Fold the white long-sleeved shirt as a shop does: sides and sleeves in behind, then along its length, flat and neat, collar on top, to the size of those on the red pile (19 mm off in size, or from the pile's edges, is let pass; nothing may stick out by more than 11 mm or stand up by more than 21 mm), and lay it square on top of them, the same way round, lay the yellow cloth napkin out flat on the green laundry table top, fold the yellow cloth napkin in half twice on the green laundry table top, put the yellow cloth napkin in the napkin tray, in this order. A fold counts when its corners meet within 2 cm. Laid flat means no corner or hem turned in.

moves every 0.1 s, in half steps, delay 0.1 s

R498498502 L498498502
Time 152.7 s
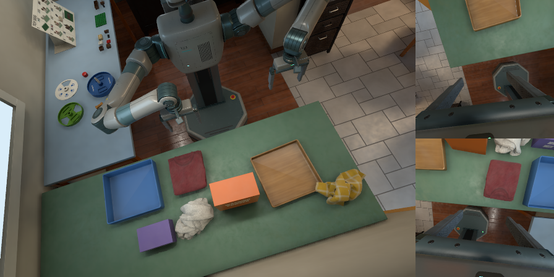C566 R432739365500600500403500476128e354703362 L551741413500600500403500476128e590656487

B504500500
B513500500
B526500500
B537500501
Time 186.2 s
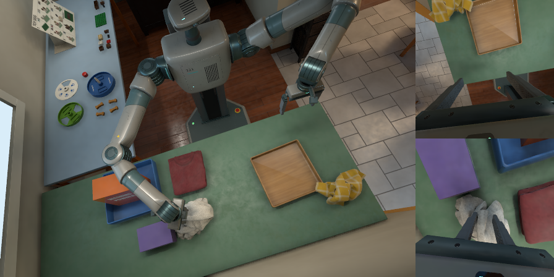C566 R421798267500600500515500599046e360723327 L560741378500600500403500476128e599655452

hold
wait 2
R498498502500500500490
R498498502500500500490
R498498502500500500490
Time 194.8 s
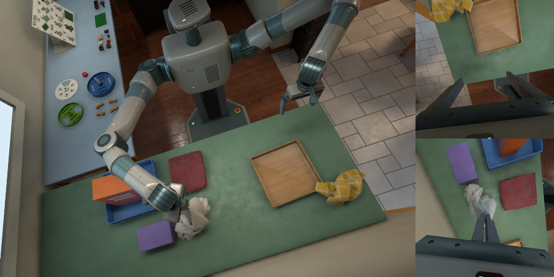C566 R435742274501600500515500599005e370694326 L560741378500600500403500476128e599656453

R500488504
hold
hold
hold
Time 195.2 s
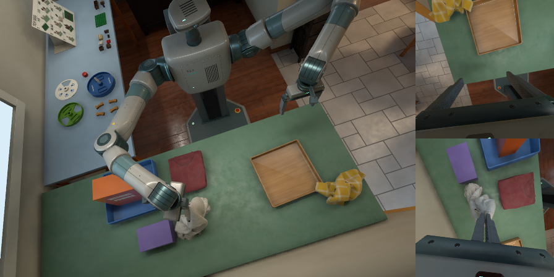C566 R435740274501600500515500599005e371693327 L560741378500600500403500476128e599656453

hold
hold
hold
hold
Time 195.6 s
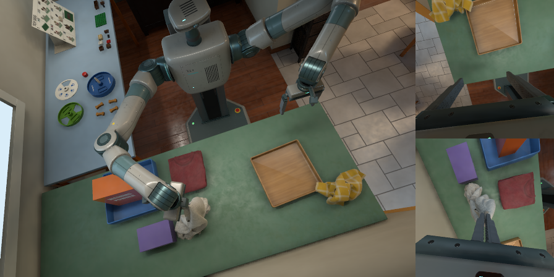C566 R435740274501600500515500599005e371693327 L560741378500600500403500476128e599656453

hold
hold
hold
hold
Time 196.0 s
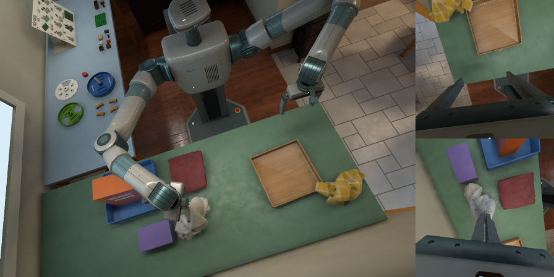C566 R435740274501600500515500599005e371693327 L560741378500600500403500476128e599656453

hold
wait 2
R498496502 L498496502
R498490502e506494498 L498490502e498492494
R498480502e506484498 L498480502e498482494
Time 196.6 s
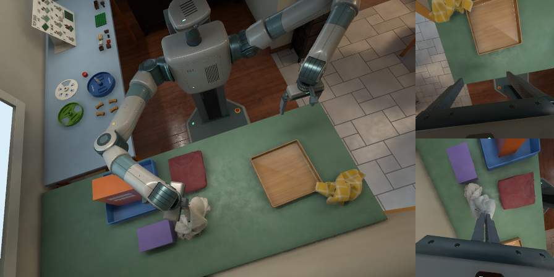C566 R435740274501600500515500599005e371693327 L560741378500600500403500476128e599656453

R498468502e506470498 L498468502e500468494
R498458504e504460498 L498458502e500458494
R498448504e506452498 L498448502e498450494
R498438502e508448498 L498440504e496446496
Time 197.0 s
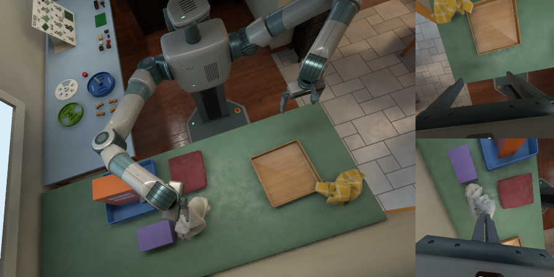C566 R435736274501600500515500599005e371688327 L560737378500600500403500476128e599652453

R498438502e508446498 L498438502e496446496
R500442502e508450498 L498442502e498448496
R498446502e506452498 L498446502e498450494
R498450502e506454498 L498450502e500450494
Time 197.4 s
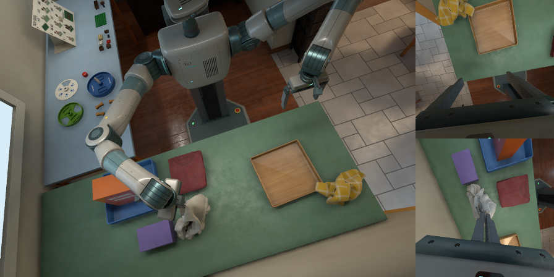C566 R435726274501600500515500599005e371679327 L560727378500600500403500476128e598643453

R498450502e506452498 L498450502e500448494
R498448504e506450498 L498448502e498448494
R498450504e504454498 L498450502e500450492
R498448504498500500500e506452498 L498448502e500448492
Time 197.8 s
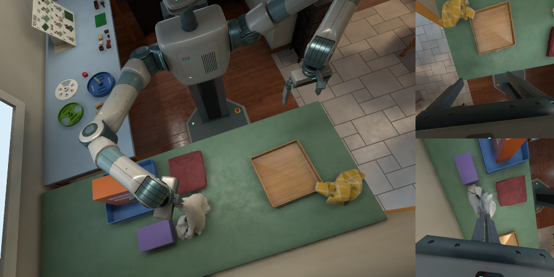C566 R435717274501600500515500599005e371670327 L560718378500600500403500476128e598634453

R498446502e506450498 L498446502e500446494
R498442502e508448498 L498444502e498446494
R498444502e508450498 L498446502e498448494
R498448502e508452498 L498448504e498450494
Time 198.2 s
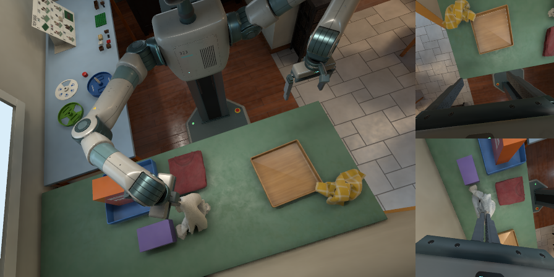C566 R435708274500600500515500599005e371661327 L560709378500600500403500476128e598625453

R498452502e506454498 L498452502e498450494
R498454502e506456498 L498454502e500452492
R498450502e506454498 L498452502e500450492
R498448502e506452498 L498448502e500448492
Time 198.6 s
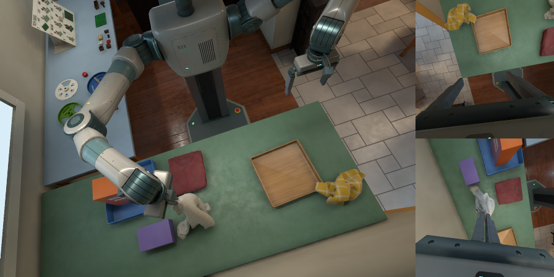C566 R436700274500600499515500599005e371653327 L560701378500600500403500476128e598617453

R498446504e506448498 L498446504e498446494
R498446504e506450498 L498446504e498448494
R498446504e508452498 L498448504e498448494
R498448502e508452498 L498448502e498450492
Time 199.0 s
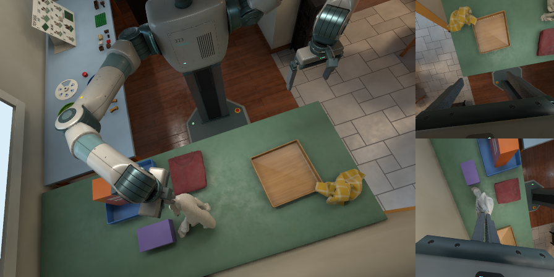C566 R436691274500600499515500599005e371644327 L560692378500600500403500476128e598608453

R498450502e508454498 L498450502e498450492
R498452502e506454498 L498452502e500452492
R498458504e504458498 L498458502e500452490
R496466504e504464496 L498466502e502458490
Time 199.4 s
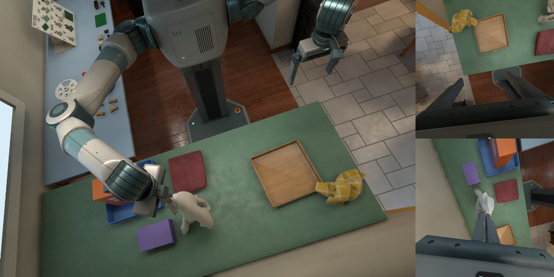C566 R436682274500600500515500599005e371635327 L560683378500600500403500476128e598599453

R496478502 L498478502
hold
R498494502
hold
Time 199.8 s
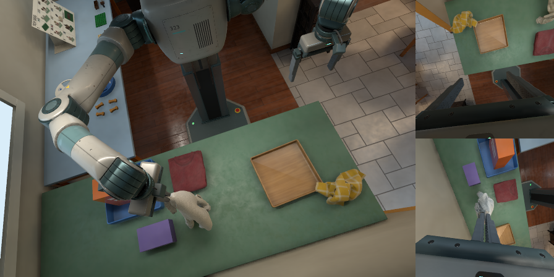C566 R435678274500600499515500599005e371631327 L560679378500600500403500476128e599594453

L498496504
hold
hold
hold
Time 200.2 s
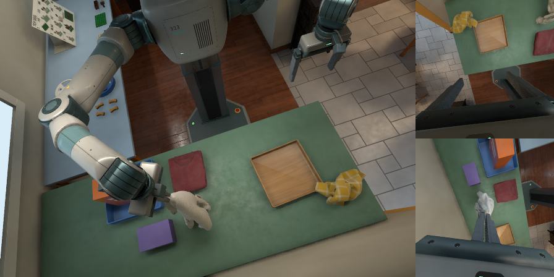C566 R436678274500600500515500599005e371631327 L560679378500600500403500476128e599594453

hold
hold
R504488506
R512478508
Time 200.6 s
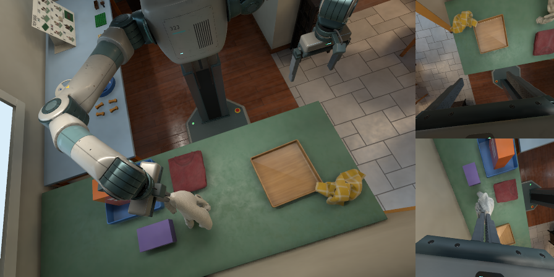C566 R435678274500600499515500599005e371630327 L560679378500600500403500476128e599594453

R527462517e530472499
R541448526e538452505
R551440534
R555436536
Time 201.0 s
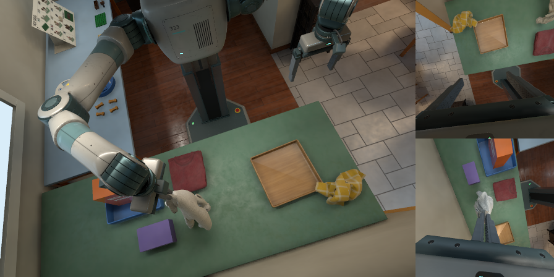C566 R440673276500600500515500599005e374626327 L560679378500600500403500476128e599594453

R553436536e550444510
R553436536
R551436536e552446514
R551440536
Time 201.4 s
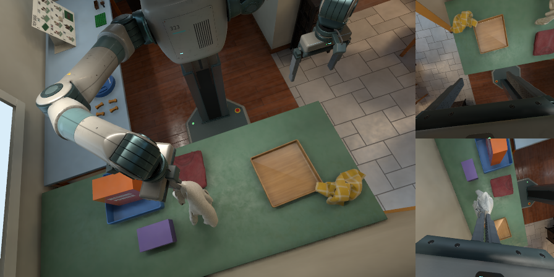C566 R449662282500600499515501599005e381616329 L560679378500600500403500476128e599594453

R553440538e553446518
R553442540
R552442544
R552446548e551462518
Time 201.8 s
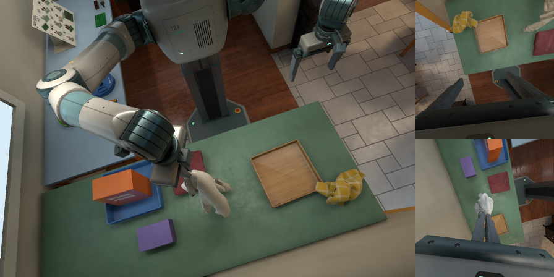C566 R459652288500600499515501599005e389607332 L560679378500600500403500476128e599594453

R552448552
R550448552e549458526
R548450556e547452530
R546450554
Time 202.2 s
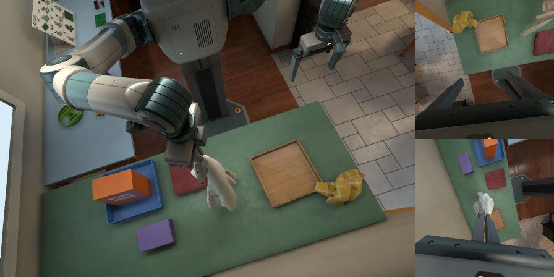C566 R469643296500600499515501599005e397600336 L560679378500600500403500476128e599594453

R536460545
R525472533
hold
R502494506
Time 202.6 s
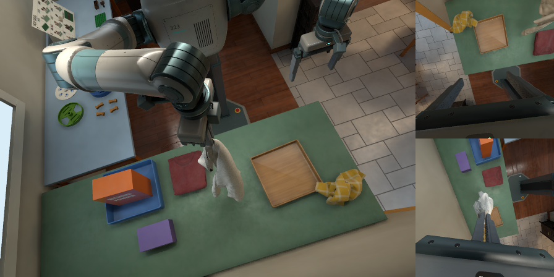C566 R476636304500600499515501599005e403594340 L560679379500600500403500476128e599594453

hold
hold
hold
hold
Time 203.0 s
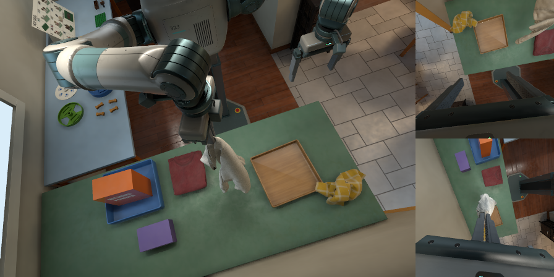C566 R477636304500600499515500599005e403594340 L560679378500600500403500476128e598594453

hold
hold
hold
hold
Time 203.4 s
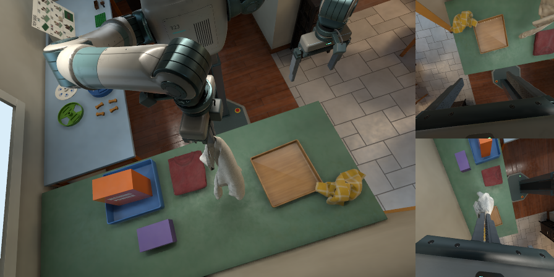C566 R477636305500600499515501599005e403594340 L560679379500600500403500476128e599594453

hold
hold
hold
hold
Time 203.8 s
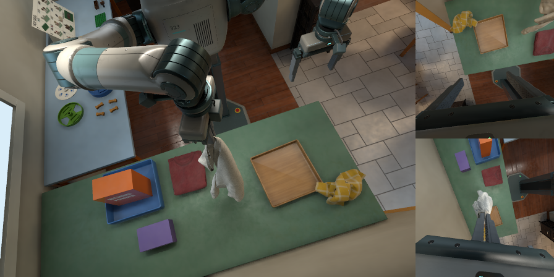C566 R477636304500600499515500599005e403594340 L560679378500600500403500476128e599594453

hold
hold
hold
hold
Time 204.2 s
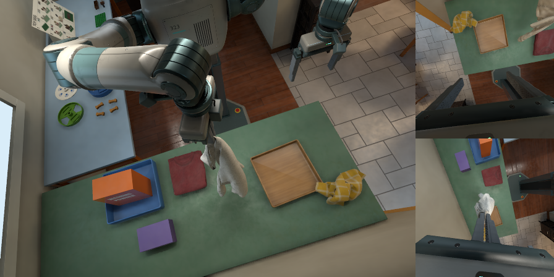C566 R477636304500600499515500599005e403594340 L560679379500600500403500476128e599594453

hold
hold
hold
hold
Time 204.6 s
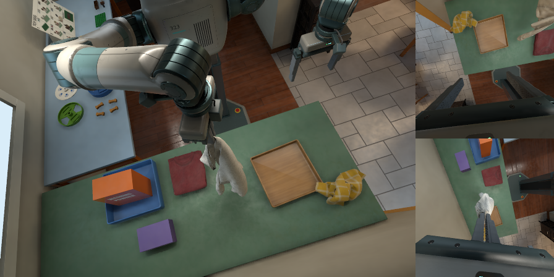C566 R477636304500600499515500599005e403594340 L560679378500600500403500476128e599594453

hold
hold
hold
hold
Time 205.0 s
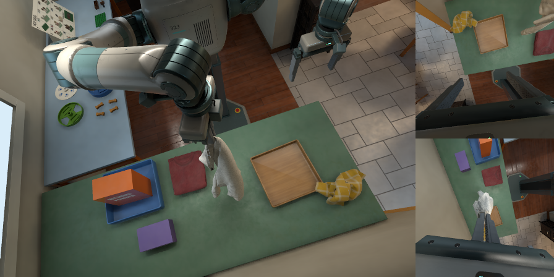C566 R477636304500600499515500599005e403594340 L560679378500600500403500476128e599594453

hold
hold
hold
hold
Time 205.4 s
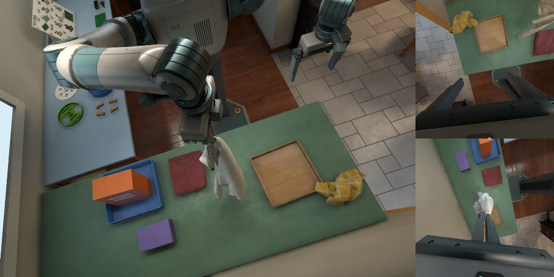C566 R477636304500600499515500599005e403594340 L560679378500600500403500476128e599594453

hold
hold
hold
hold
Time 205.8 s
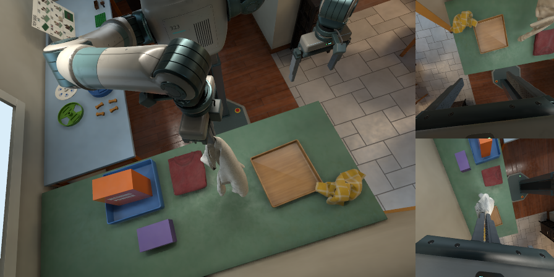C566 R477636304500600499515500599005e403594340 L560679378500600500403500476128e599594453

hold
hold
hold
hold
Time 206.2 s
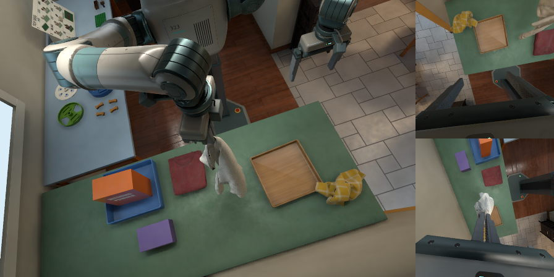C566 R477636304500600499515500599005e403594340 L560679378500600500403500476128e599594453

hold
hold
hold
hold
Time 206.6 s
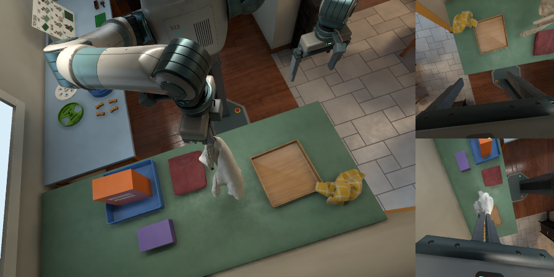C566 R477636304500600499515500599005e403594340 L560679378500600500403500476128e599594453

hold
hold
hold
hold
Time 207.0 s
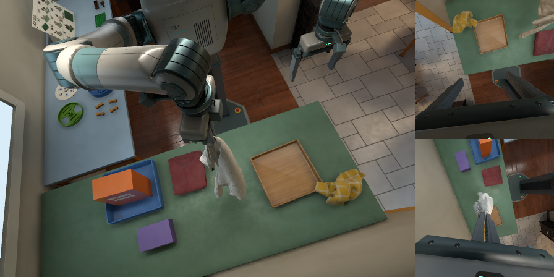C566 R477636304500600499515500599005e403594340 L560679378500600500403500476128e599594453

hold
hold
hold
hold
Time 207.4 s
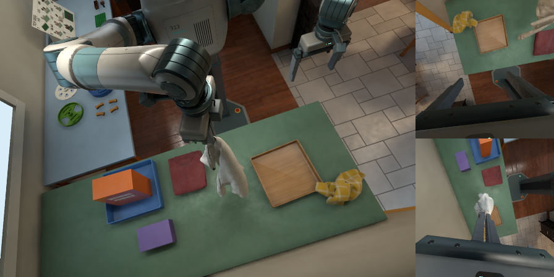C566 R477636304500600499515500599005e403594340 L560679378500600500403500476128e599594453

hold
hold
hold
hold
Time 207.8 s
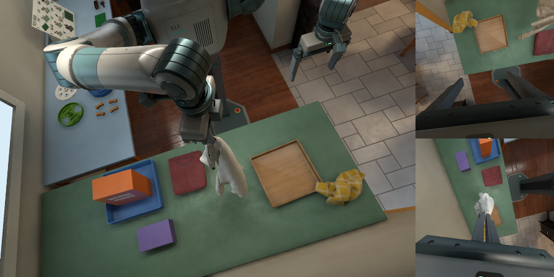C566 R477636304500600499515500599005e403594340 L560679378500600500403500476128e599594453

hold
hold
hold
hold
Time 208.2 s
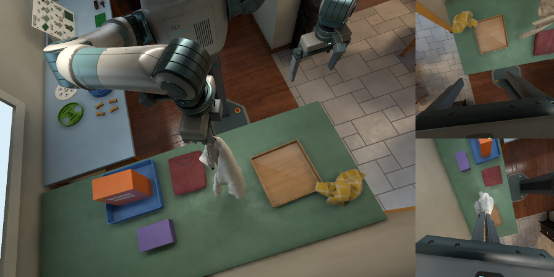C566 R477636304500600499515500599005e403594340 L560679378500600500403500476128e599594453

hold
hold
hold
hold
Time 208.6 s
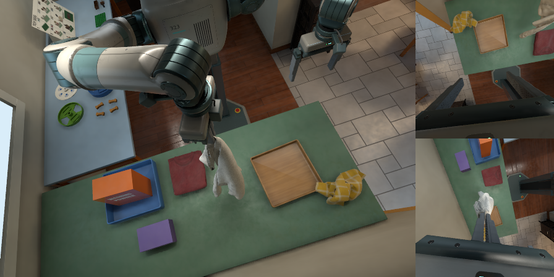C566 R477636304500600499515500599005e403594340 L560679378500600500403500476128e599594453

hold
hold
hold
hold
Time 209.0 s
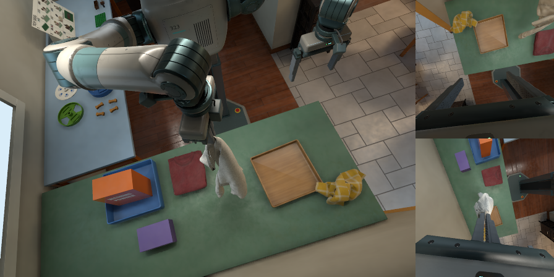C566 R477636304500600499515500599005e403594340 L560679378500600500403500476128e599594453

hold
hold
hold
hold
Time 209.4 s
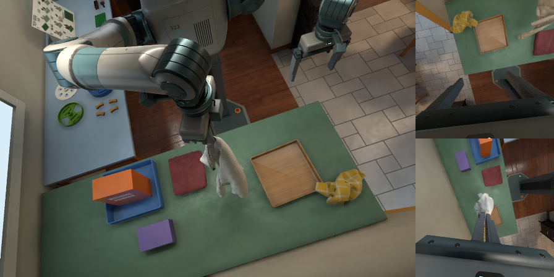C566 R477636304500600499515500599005e403594340 L560679378500600500403500476128e599594453

hold
hold
hold
hold
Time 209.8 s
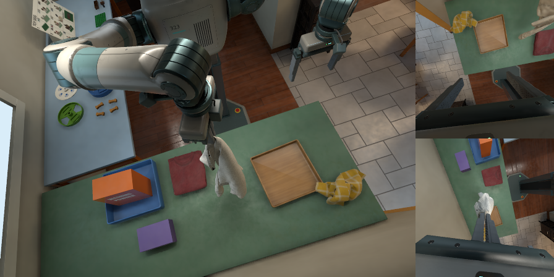C566 R477636304500600499515500599005e403594340 L560679378500600500403500476128e599594453

hold
hold
hold
hold
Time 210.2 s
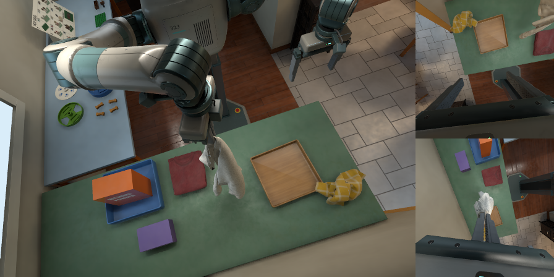C566 R477636304500600499515500599005e403594340 L560679378500600500403500476128e599594453

hold
hold
hold
hold
hold
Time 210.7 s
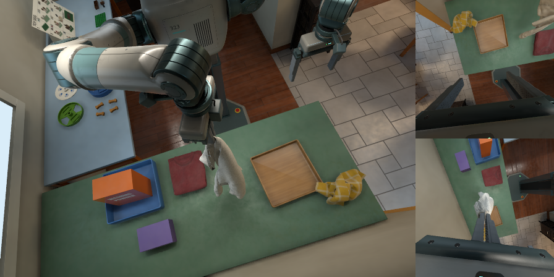C566 R477636304500600499515500599005e403594340 L560679378500600500403500476128e599594453

hold
hold
hold
hold
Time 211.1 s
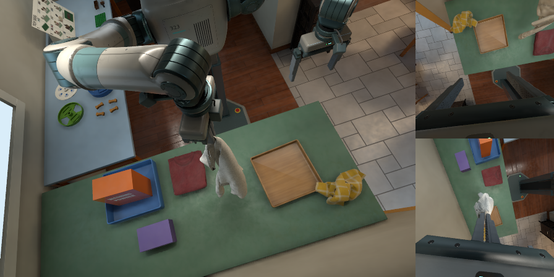C566 R477636304500600499515500599005e403594340 L560679378500600500403500476128e599594453

hold
R496496504
L498502502
Re514506505 L498508502e498510494
Re518512507 L496516502e498520494
R498496502e522520509 L496524502e498528494
Re524524511 L496530502e500532494
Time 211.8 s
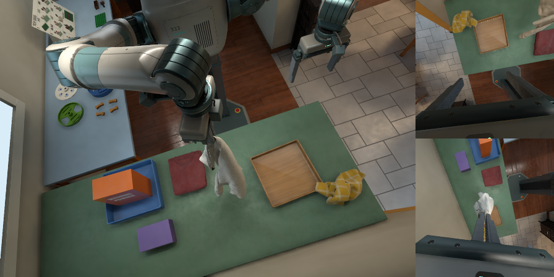C566 R477636305500600500515500599005e404594341 L560681378500600500403500476128e599595453

Re526526511 L498536502e500538494
Re527530515 L498542502e500544494
Re531534517 L498544502e500548494
Re535536517 L496548504e500550494
